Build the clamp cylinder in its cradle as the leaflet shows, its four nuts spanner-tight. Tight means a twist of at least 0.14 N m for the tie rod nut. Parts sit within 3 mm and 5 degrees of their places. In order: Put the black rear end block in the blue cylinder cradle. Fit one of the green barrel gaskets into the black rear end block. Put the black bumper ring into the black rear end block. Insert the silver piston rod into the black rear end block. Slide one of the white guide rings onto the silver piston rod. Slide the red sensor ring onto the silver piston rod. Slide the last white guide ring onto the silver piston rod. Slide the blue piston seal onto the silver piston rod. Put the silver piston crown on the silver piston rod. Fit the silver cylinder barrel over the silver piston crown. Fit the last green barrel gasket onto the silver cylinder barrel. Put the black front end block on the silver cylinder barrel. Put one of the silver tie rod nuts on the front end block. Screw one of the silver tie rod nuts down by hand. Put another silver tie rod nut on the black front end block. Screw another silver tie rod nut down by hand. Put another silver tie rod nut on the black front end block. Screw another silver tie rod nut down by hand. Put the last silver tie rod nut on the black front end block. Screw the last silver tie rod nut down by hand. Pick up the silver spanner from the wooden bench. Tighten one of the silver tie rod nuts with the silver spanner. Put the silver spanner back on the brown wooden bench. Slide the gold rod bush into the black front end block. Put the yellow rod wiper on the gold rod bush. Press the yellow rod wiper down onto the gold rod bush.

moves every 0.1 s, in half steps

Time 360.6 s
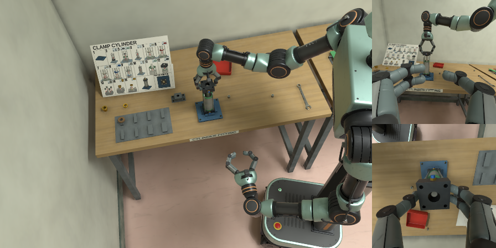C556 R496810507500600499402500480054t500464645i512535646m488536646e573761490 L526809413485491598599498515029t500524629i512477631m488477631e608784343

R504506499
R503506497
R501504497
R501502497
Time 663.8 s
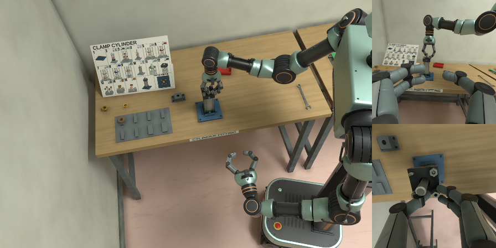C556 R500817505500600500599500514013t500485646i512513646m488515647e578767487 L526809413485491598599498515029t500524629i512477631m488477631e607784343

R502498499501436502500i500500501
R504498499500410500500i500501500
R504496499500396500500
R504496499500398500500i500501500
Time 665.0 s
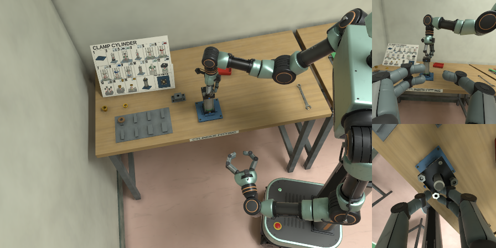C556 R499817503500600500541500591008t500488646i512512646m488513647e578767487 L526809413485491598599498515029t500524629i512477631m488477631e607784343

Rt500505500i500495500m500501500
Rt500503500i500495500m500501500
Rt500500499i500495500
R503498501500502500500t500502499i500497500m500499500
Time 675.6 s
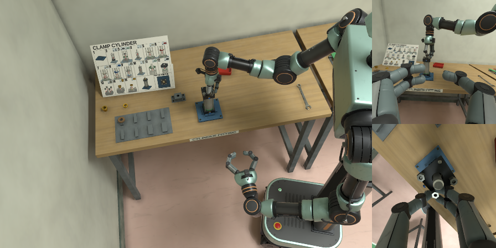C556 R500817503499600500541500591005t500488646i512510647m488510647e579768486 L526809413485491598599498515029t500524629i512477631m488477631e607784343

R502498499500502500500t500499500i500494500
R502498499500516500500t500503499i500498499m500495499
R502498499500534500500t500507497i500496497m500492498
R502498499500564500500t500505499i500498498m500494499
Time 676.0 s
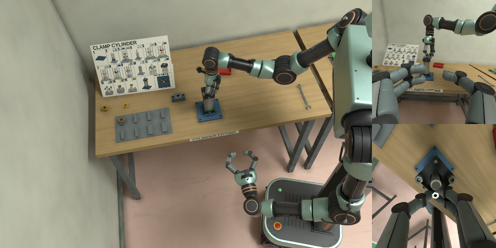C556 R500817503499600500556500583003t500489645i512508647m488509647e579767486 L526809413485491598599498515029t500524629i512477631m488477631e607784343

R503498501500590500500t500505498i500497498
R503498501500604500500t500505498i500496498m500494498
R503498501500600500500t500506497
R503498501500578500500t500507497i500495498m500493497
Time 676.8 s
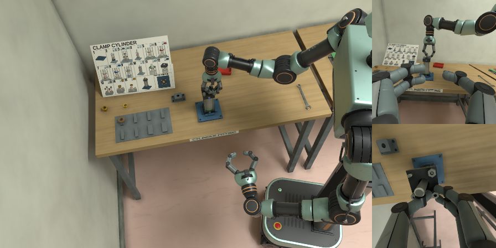C556 R500817505499600501600501509005t500488645i512509646m488510647e579768487 L526809413485491598599498515029t500524629i512477631m488477631e608784343

Rt500497500i500504500m500504500
Rt500496500i500505500m500504500
Rm500504500
Rt500499500i500503500
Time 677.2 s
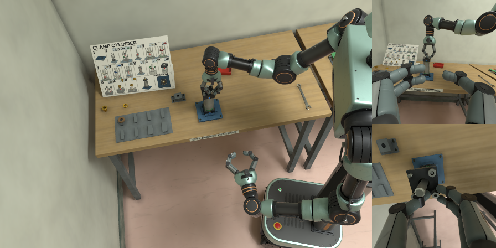C556 R500817505499600501600501510013t500484645i512513646m488514647e579767487 L526809413485491598599498515029t500524629i512477631m488477631e607784343

R502496499500498500500i500501500
R502496499500484500500i500501500m500502500
R502498499500466500500i500501500m500501500
R504498499500436500500
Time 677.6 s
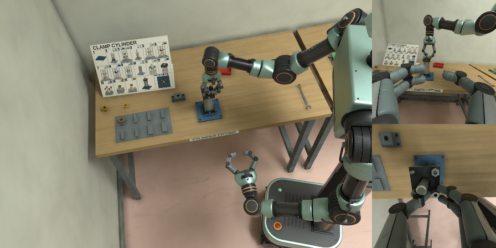C556 R500817504499600501596500527014t500484645i512514646m488515647e578767487 L526809413485491598599498515029t500524629i512477631m488477631e607784343

R503498497500410500500
R505498496500396500500
R506498498500398500500t500499500
R504498499500422500500
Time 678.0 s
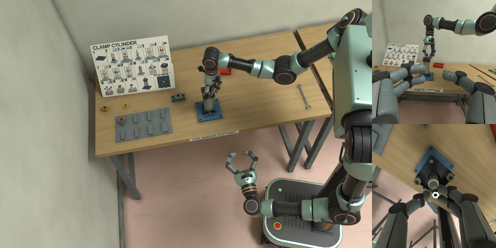C556 R500817503499600500556500583014t500484645i512515646m488515647e579768486 L526809413485491598599498515029t500524629i512477631m488477631e607784343

R502498499500448500500
R502496499500474500500
R503496501
hold
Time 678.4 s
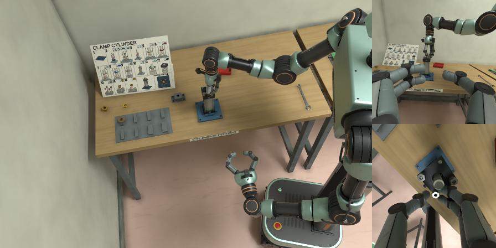C556 R500817503499600500541500591015t500484645i512515646m488515647e578767486 L526809413485491598599498515029t500524629i512477631m488477631e607784343

hold
Rt500505500i500496500m500494499
hold
Ri500496500
Rt500505500i500495500m500495500
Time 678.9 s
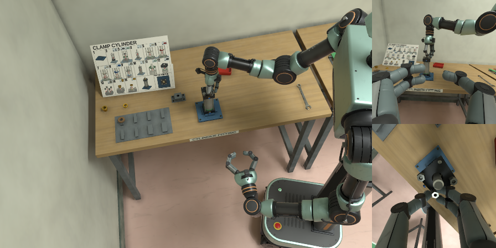C556 R500817503499600500541500591006t500488646i512511647m488510647e578767487 L526809413485491598599498515029t500524629i512477631m488477631e607784343

Rt500499500m500501500
Rt500499500i500495500m500501500
R502500499500508500500i500495500
R502500499500522500500t500505499i500498499m500496499
R502498499500548500500t500507498i500497498m500494499
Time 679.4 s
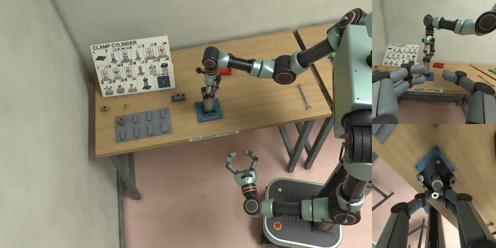C556 R500817503500600500545500589006t500487646i512507647m488511647e578767487 L526809413485491598599498515029t500524629i512477631m488477631e607784343

R502498499500578500500i500498498m500495499
R503498501500598500500i500497498m500495498
R503498503501604502500t500506498i500496498m500495498
R503498503501590502500t500507497i500495498m500494498
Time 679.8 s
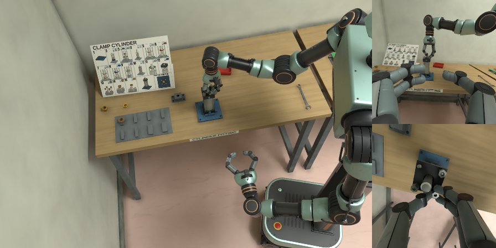C556 R500817504500600500587500550003t500489646i512508646m488510647e578767487 L526809413485491598599498515029t500524629i512477631m488477631e608784343

R505498502500566500500t500508497m500494498
R504498501500538500500t500504498i500498499m500497499
R503498501500516500500t500500499i500501500m500501500
R503498501500504500500t500498500i500502500m500502500
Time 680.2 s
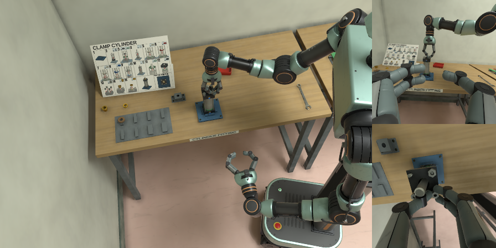C556 R500817505500600501599500510003t500488646i512507646m488510647e579768487 L526809413485491598599498515029t500524629i512477631m488477631e608784343

Rt500497500i500504500m500503500
Rt500496500i500505500m500504500
Rm500504500
Ri500504500
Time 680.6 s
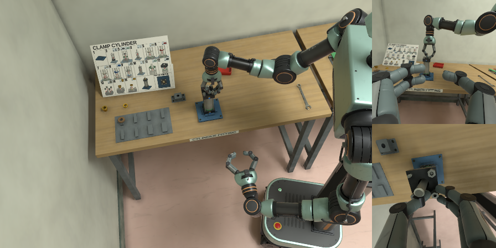C556 R500817505500600501600500510011t500484646i512512646m488513647e579767487 L526809413485491598599498515029t500524629i512477631m488477631e608784343

R502498499
R502498499500492500500
R501498497500478500500i500501501
R501496497500452500500
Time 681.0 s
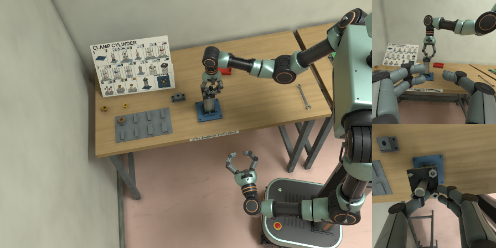C556 R500817505500600501599500517014t500484646i512514646m488515647e578767487 L526809413485491598599498515029t500524629i512477631m488477631e607784343

R504498499500422500500
R503498497500402500500
R503498497500396500500
R503496497500408500500
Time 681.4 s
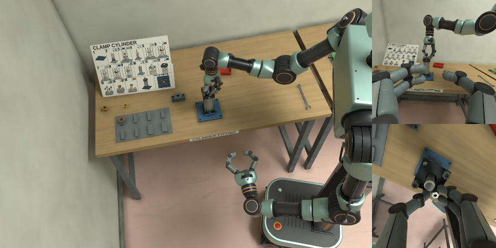C556 R500817504500600500569500573014t500484646i512515647m488515647e578767487 L526809413485491598599498515029t500524629i512477631m488477631e607784343

R503498497500434500500
R503498497500464500500
R504498499498484501500
hold
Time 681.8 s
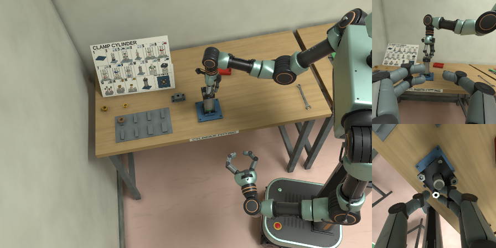C556 R500817503499600500541500591014t500484646i512515647m488515647e578767486 L526809413485491598599498515029t500524629i512477631m488477631e607784343

R503498501500500500500
Rt500505500i500494500m500495500
R502498499
Rt500505500i500494500m500495500
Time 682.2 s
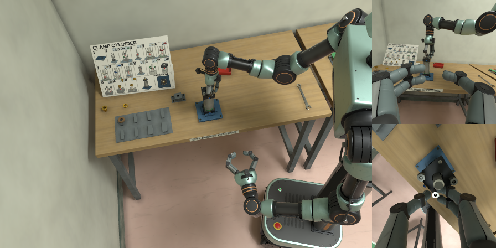C556 R500817503500600500541500591010t500486646i512512647m488513647e578767486 L526809413485491598599498515029t500524629i512477631m488477631e607784343

Rt500505500i500494500m500494500
Rt500501499i500498499m500499499
Rt500504498i500496498m500497498
Rt500507497i500494497m500495497
Rt500508497m500494498
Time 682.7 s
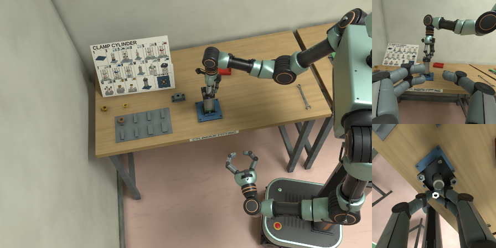C556 R500817503500600500541500591003t500489645i512508647m488510646e578767486 L526809413485491598599498515029t500524629i512477631m488477631e607784343

R502498499500508500500m500494498
R503498501500524500500t500505498i500496498m500495498
R503498501501550502500
R501498502501578502500
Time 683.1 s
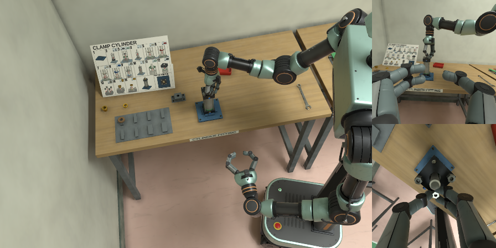C556 R499817503499600500563500578002t500490645i512508646m488510646e579768486 L526809413485491598599498515029t500524629i512477631m488477631e608784343

R501498502500598500500
R501498502500606500500
R501498502500590500500t500506497i500496498
R501496502500566500500t500507497i500495498m500494498
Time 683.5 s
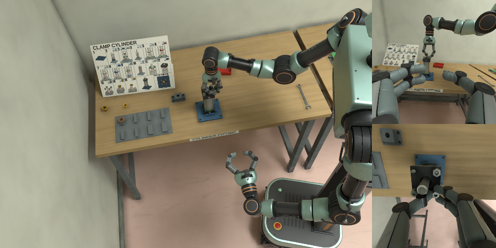C556 R500817505500600501598500521002t500490645i512508646m488510646e578767487 L526809413485491598599498515029t500524629i512477631m488477631e608784343

R503496501500538500500t500503499i500497499m500497499
R503498501500516500500t500499500i500500501m500499500
Rt500498500i500502500m500501500
Rt500497500i500503500m500503500
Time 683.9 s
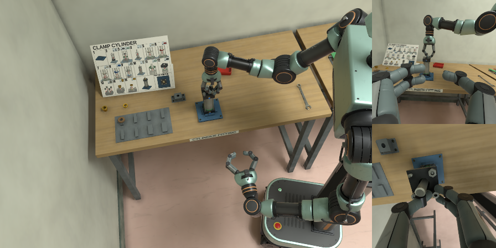C556 R500817505500600501600500510005t500488645i512509647m488511647e578767487 L526809413485491598599498515029t500524629i512477631m488477631e607784343

R502498499t500496500i500504500m500504500
Ri500504500m500504500
Rt500498500i500504500
Ri500502500m500501500
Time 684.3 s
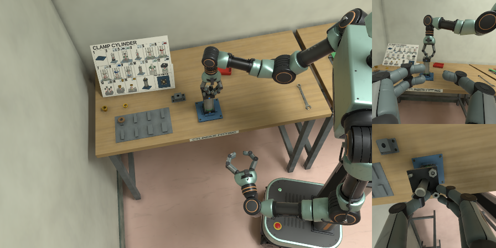C556 R500817505500600501600500510012t500485645i512513647m488515647e578767487 L526809413485491598599498515029t500524629i512477631m488477631e607784343

R504498499500492500500i500502500
R504498501500478500500
R504498501500452500500
R504498499500422500500
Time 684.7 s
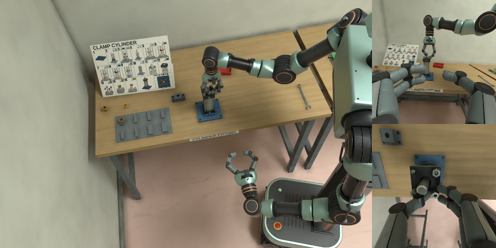C556 R500817505500600501594500535013t500485645i512514647m488515647e578767487 L526809413485491598599498515029t500524629i512477631m488477631e607784343

R503498497500400500500t500499500
R503498497500396500500
R503498497500410500500
R503498497498434501500
